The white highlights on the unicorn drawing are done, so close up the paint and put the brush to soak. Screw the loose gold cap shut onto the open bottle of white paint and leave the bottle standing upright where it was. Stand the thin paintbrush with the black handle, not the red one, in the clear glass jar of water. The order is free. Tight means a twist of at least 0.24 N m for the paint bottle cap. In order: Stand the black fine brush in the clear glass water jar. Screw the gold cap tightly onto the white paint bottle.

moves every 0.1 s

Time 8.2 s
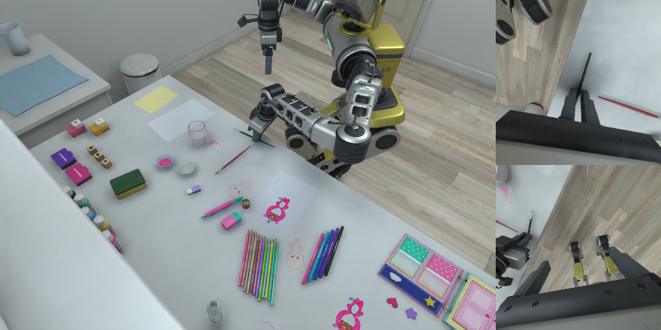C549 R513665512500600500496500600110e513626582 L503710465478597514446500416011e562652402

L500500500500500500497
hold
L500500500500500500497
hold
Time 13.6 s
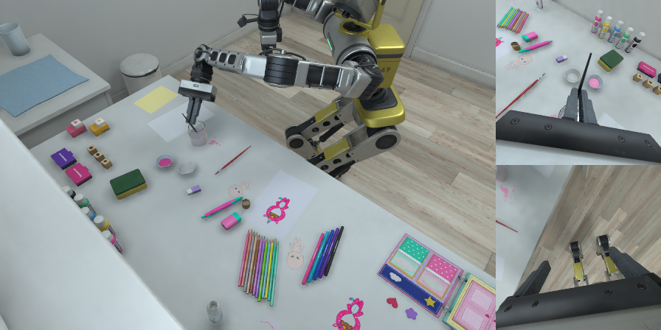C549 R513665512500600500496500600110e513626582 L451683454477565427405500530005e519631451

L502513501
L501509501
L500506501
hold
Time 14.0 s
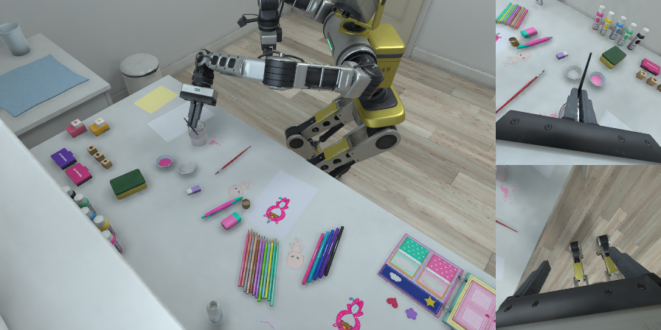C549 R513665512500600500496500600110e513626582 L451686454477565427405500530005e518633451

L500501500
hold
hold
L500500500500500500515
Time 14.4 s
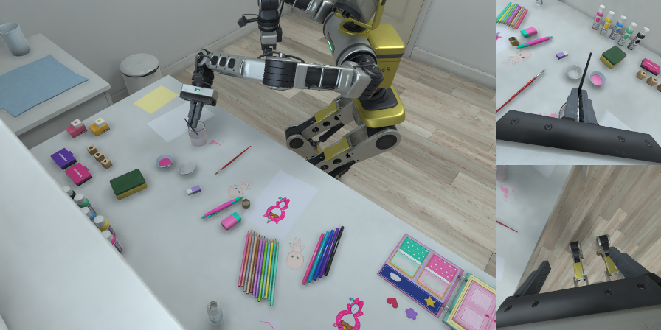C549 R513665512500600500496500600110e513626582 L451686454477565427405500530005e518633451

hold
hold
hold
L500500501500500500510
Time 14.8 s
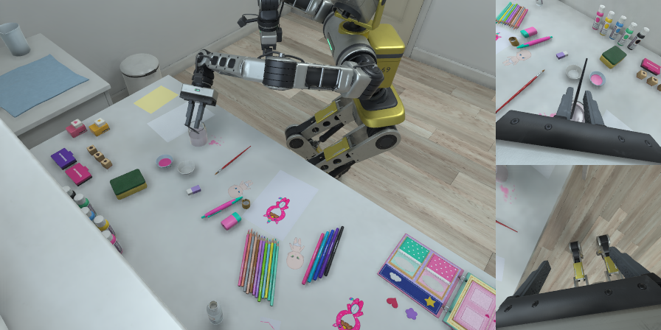C549 R513665512500600500496500600110e513626582 L451686454477565427405500530030e518633451

L500498502
L501496505500500500510
L502494508
L503492510
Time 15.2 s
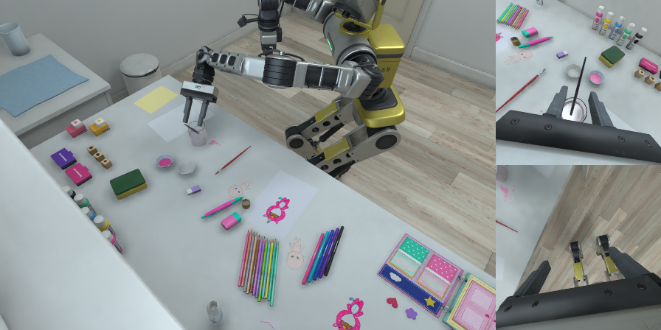C549 R513665512500600500496500600110e513626582 L452684457477565427405500530040e518633452

L504490510
L503492508
L502496504
hold
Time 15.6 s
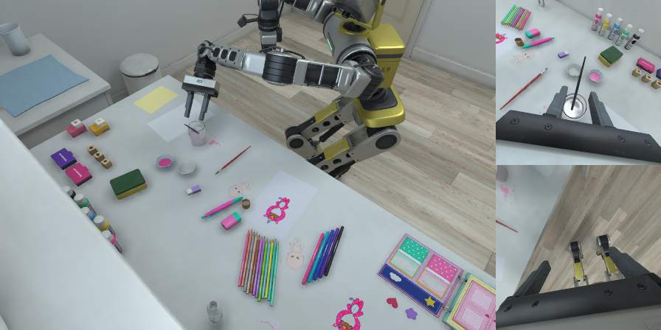C549 R513665512500600500496500600110e513626582 L453682460477565427405500530040e518631453

L500500500
hold
L502500499501499500500e501496501
L506500497502498500500
L511499494504496501500
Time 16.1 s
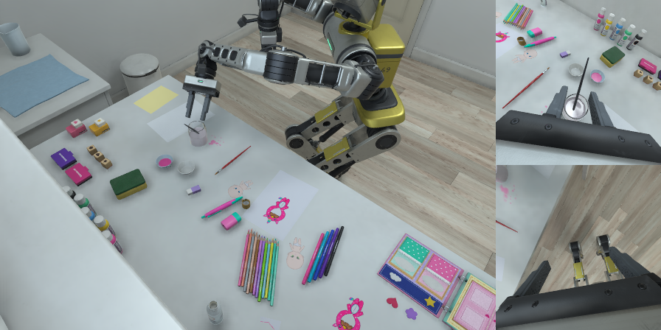C549 R513665512500600500496500600110e513626582 L454682459478566428404499528040e519630453

L517498490507493501500
L523498487510490501500
L527498485511489502500
L527500481511488502500
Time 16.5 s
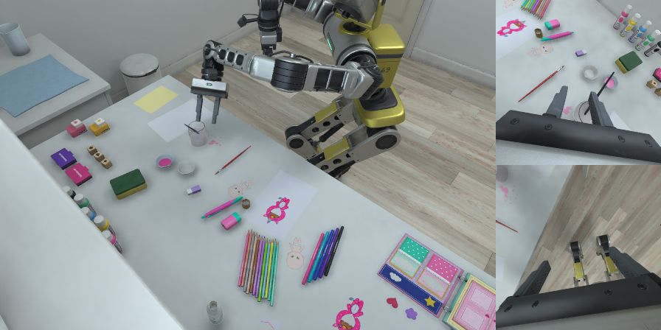C549 R513665512500600500496500600110e513626582 L465681453486575436401493514040e524628442

L525502477512488501500
L521505473512488501500
L519508470512488502500
L517510467512488502500e524506468
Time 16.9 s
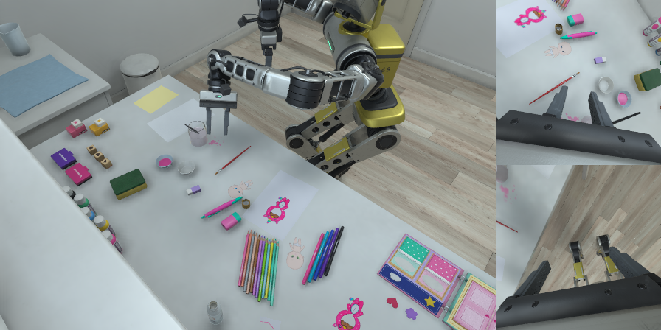C549 R513665512500600500496500600110e513626582 L474683441494586449401489494040e533630427

L516511465511488502500
L517511465511489501500
L518511466512489501500
L517510466512488502500
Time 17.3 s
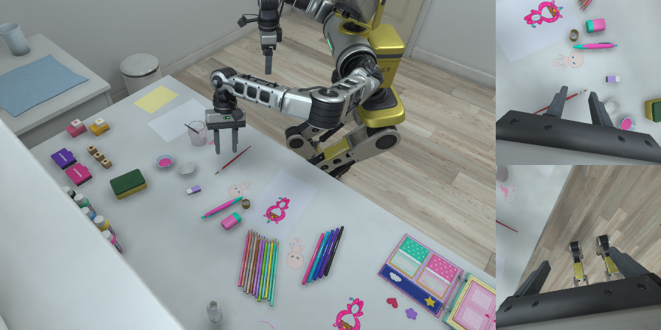C549 R513665512500600500496500600110e513626582 L481688426499593464404490475040e544635414

L515509466511488502500
L514509465511488502500
L514509465512488502500
L516509465512489502500
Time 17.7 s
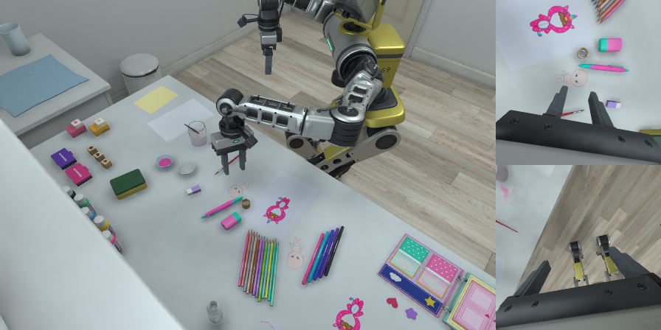C549 R513665512500600500496500600110e513626582 L488692411501598481410493456040e556641406

L516509466511489502500e525509488
L515509469510489501500
L512508472509490501500
L509507478508492501500
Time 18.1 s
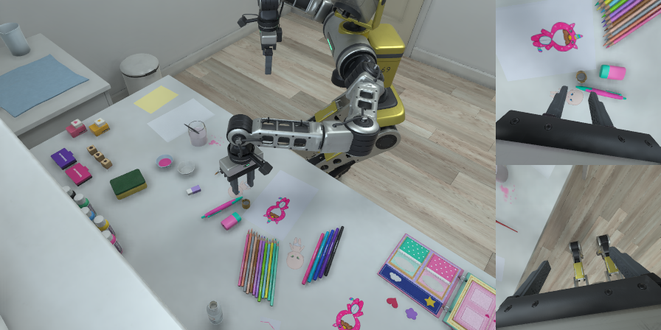C549 R513665512500600500496500600110e513626582 L494696398501600497418499442040e565645402

L507504485505495501500
L504502491502497501500
L502501496501499500500
hold
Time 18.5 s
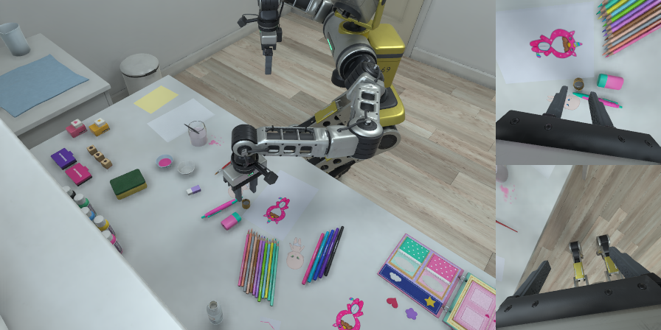C549 R513665512500600500496500600110e513626582 L495697395500600501420500439040e567646401

hold
L500502500
L499505500
L500509500
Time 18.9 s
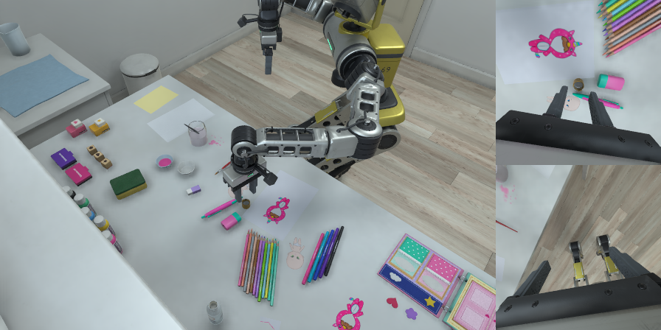C549 R513665512500600500496500600110e513626582 L495698395500600500420500439040e567647401

L500513500
L500515499
L500516500
L500515500
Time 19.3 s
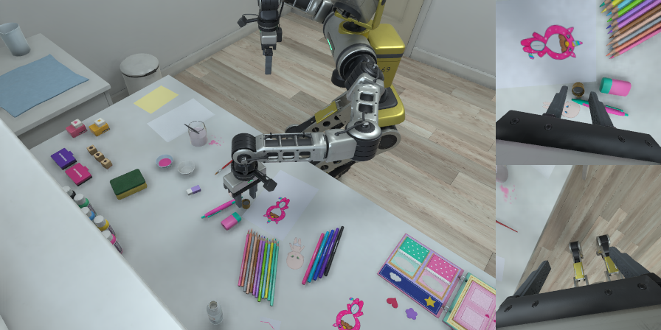C549 R513665512500600500496500600110e513626582 L495704395500600500420500439040e567648401

L500513500
L499509499
L500505500
L500502500
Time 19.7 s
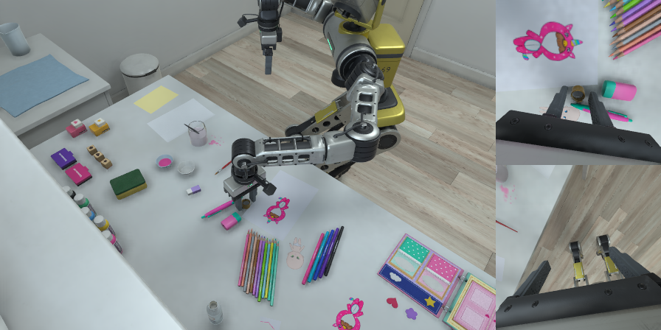C549 R513665512500600500496500600110e513626582 L495708394500600500420501439040e567649401

hold
hold
hold
L500500500500500500495
hold
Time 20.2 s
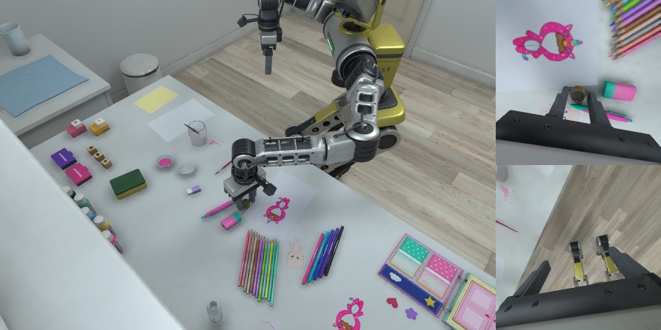C549 R513665512500600500496500600110e513626582 L495708394500600500420500439035e567649401

L500500500500500500495
hold
L500500500500500500495
hold
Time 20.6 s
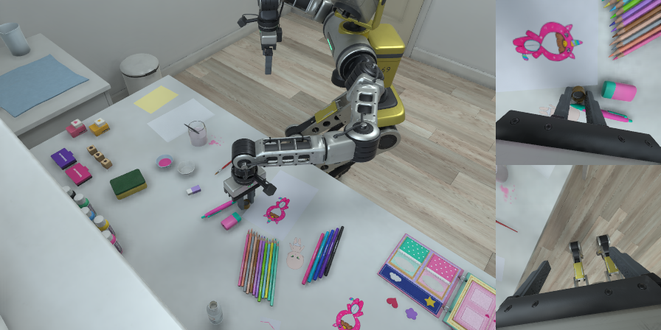C549 R513665512500600500496500600110e513626582 L495708394500600500420500439025e567649401

L500500500500500500495
hold
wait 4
L500495501
L500490502
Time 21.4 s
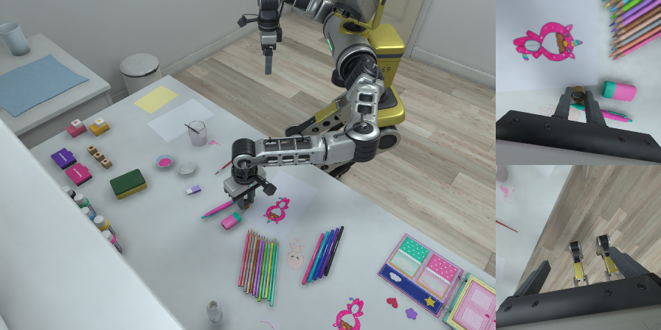C549 R513665512500600500496500600110e513626582 L495707394500600500420500439024e567649401

L500482503
L500477503
L499475503
L499477503
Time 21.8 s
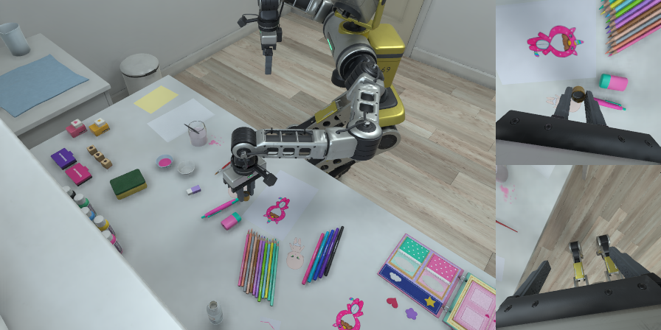C549 R513665512500600500496500600110e513626582 L495698396500600500420500439024e567647401

L500483502e500494501
L500489501e500494501
hold
L500499500
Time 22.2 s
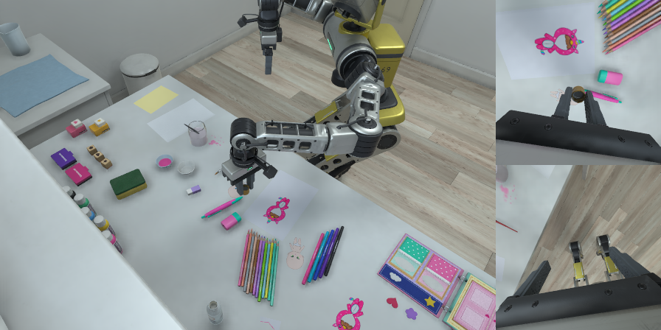C549 R513665512500600500496500600110e513626582 L495693396500600500420500439024e566645401

hold
hold
R499500498498500500500 L498499501499502503500
R498501496496499499495 L495498503498505507500
R497502493494499498500 L492496505497508511500
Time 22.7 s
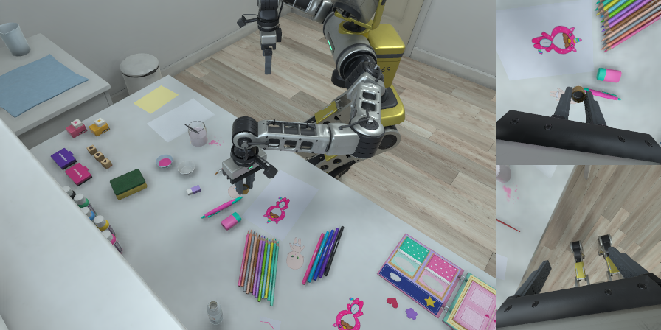C549 R512665511501600497496503600105e513627583 L494693397495600499418496442024e568646401

R496502491492499498496 L490495507496510513500
R496502490491498498500 L489495507495510515500
R496503491491498498496 L488494507495511516500
R496503490491498498500 L489494508495511515500
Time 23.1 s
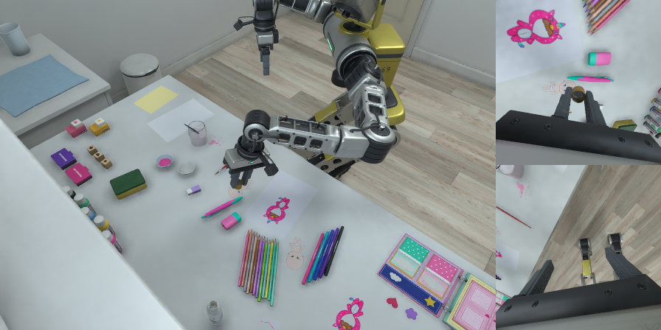C549 R511666507504599485494515599097e511631585 L489690400474596494414474456024e575649399

R496502490491498498497 L490493508494510515500
R496502490491498498500 L490493508494510515500
R497502490491499498496 L489492509494511515500
R496502490491499498500 L489493510493511515500
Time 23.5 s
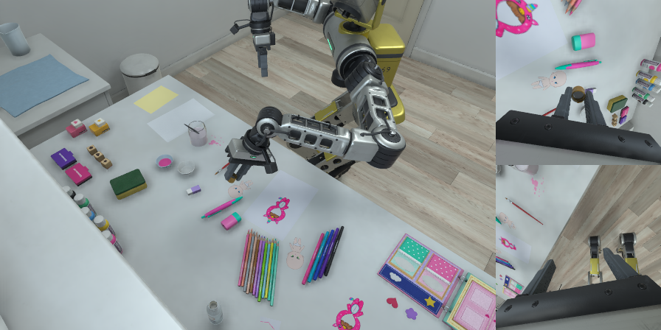C549 R509667503507596474492527596090e510636587 L485688403454589492416454471024e581652398

R496502490491498498496 L490493511493510515500
R495502489491498498500 L491492511493510514500
R495502489491498498497 L492492511493511514500
R496502490491498498500 L492492511492511514500
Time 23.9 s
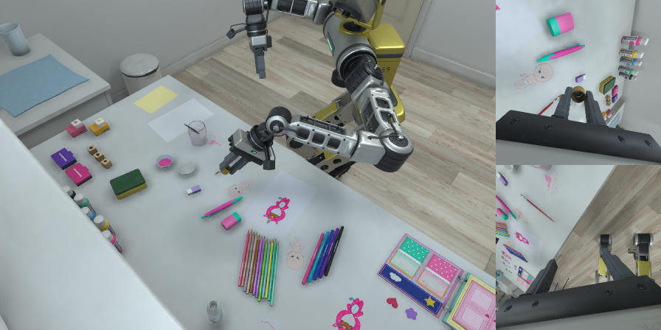C549 R507668498512591460490542590083e509641588 L481684408433574492427432493024e587656398

R496502491491499499496 L493493511492511514500
R496502491491499498500 L493493512492511514500
R496501490491498498496 L493493512492510514500
R496501490491498498500 L494493513491510513500
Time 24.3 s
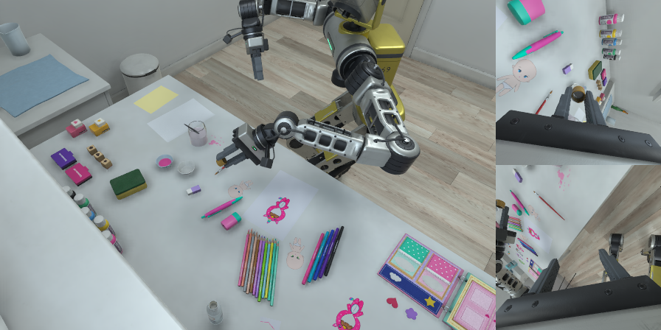C549 R505669494515584448489554584075e508647589 L477681413418557496443419513024e592658398

R496502491491498498497 L496492513491511513500e509508502
R496502490491498498500 L497492513491511513500e510508501
R495501490491499498496 L497492513491511513500e510506501
R496501490491499498500 L498494514490512513500e509504501
